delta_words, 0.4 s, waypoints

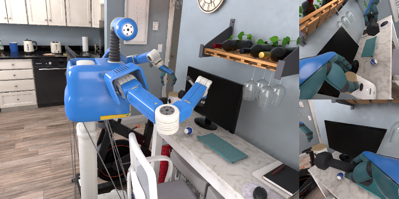R 281 449 1200, -39 82 42, 79 6 61, 0, tips 14 47 122, 20 57 123, 4 63 121. L 157 427 1483, 9 100 -1, -98 9 19, 46, tips 15 -16 124, 21 -77 125, 4 -77 125. Base. Camera 1654, 2 35 94, 100 -6 0

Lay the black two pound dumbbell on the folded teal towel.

R right 136 down 94 near 21 tipaway 2 cw 5 tipright 5t505515494i500484493m500500500 L left 1 open 1t500500500
